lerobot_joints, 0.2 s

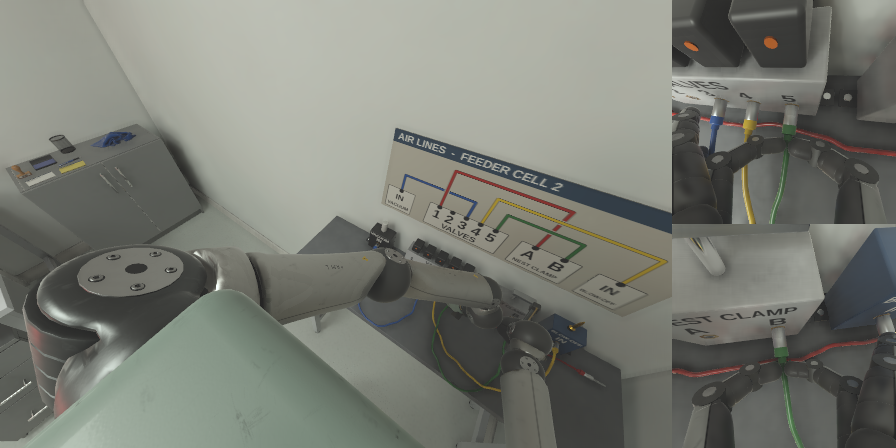R joints 9 6 -13 83 14 -59 93, 640 -246 38, 54 -13 -83, -9 -99 10, 1, tips 0 -11 129, 23 98 133, 0 7 131, -23 97 134. L joints 58 -16 -97 32 -46 -51 -145, 644 -63 39, 54 23 -81, 5 -97 -24, 1, tips 0 13 129, 23 -91 138, 0 -5 131, -23 -91 138. Torso joints 941. Base. Camera 120 45 806, 54 40 -74, 59 -81 0
{"right_j1.pos": 9.4, "right_j2.pos": 5.9, "right_j3.pos": -12.8, "right_j4.pos": 82.5, "right_j5.pos": 14.5, "right_j6.pos": -59.3, "right_j7.pos": 93.0, "right_grip.pos": 0, "right_thumb_x.pos": 0.0, "right_thumb_y.pos": -10.9, "right_thumb_z.pos": 129.1, "right_index_x.pos": 23.0, "right_index_y.pos": 98.5, "right_index_z.pos": 132.9, "right_middle_x.pos": 0.0, "right_middle_y.pos": 7.4, "right_middle_z.pos": 130.8, "right_ring_x.pos": -23.0, "right_ring_y.pos": 96.5, "right_ring_z.pos": 134.5, "left_j1.pos": 58.4, "left_j2.pos": -16.4, "left_j3.pos": -97.1, "left_j4.pos": 32.3, "left_j5.pos": -46.3, "left_j6.pos": -50.6, "left_j7.pos": -145.3, "left_grip.pos": 1, "left_thumb_x.pos": 0.0, "left_thumb_y.pos": 13.0, "left_thumb_z.pos": 129.0, "left_index_x.pos": 23.0, "left_index_y.pos": -91.2, "left_index_z.pos": 138.0, "left_middle_x.pos": 0.0, "left_middle_y.pos": -5.5, "left_middle_z.pos": 130.7, "left_ring_x.pos": -23.0, "left_ring_y.pos": -90.9, "left_ring_z.pos": 138.2, "t1.pos": 941.1, "forward.pos": 0.0, "left.pos": 0.0, "turn_left.pos": 0.0}

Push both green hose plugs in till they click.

{"right_j1.pos": 9.3, "right_j2.pos": 5.9, "right_j3.pos": -12.9, "right_j4.pos": 82.7, "right_j5.pos": 14.6, "right_j6.pos": -59.4, "right_j7.pos": 93.0, "right_grip.pos": 0, "right_thumb_x.pos": 0.0, "right_thumb_y.pos": -7.5, "right_thumb_z.pos": 127.5, "right_index_x.pos": 23.0, "right_index_y.pos": 97.5, "right_index_z.pos": 132.9, "right_middle_x.pos": 0.0, "right_middle_y.pos": 0.5, "right_middle_z.pos": 127.3, "right_ring_x.pos": -23.0, "right_ring_y.pos": 98.2, "right_ring_z.pos": 133.2, "left_j1.pos": 58.3, "left_j2.pos": -16.3, "left_j3.pos": -97.1, "left_j4.pos": 32.7, "left_j5.pos": -46.4, "left_j6.pos": -50.8, "left_j7.pos": -144.9, "left_grip.pos": 0, "left_thumb_x.pos": 0.0, "left_thumb_y.pos": 5.8, "left_thumb_z.pos": 125.3, "left_index_x.pos": 23.0, "left_index_y.pos": -90.7, "left_index_z.pos": 138.0, "left_middle_x.pos": 0.0, "left_middle_y.pos": 7.5, "left_middle_z.pos": 122.7, "left_ring_x.pos": -23.0, "left_ring_y.pos": -91.2, "left_ring_z.pos": 137.1, "t1.pos": 941.0, "forward.pos": 0.0, "left.pos": 0.0, "turn_left.pos": 0.0}
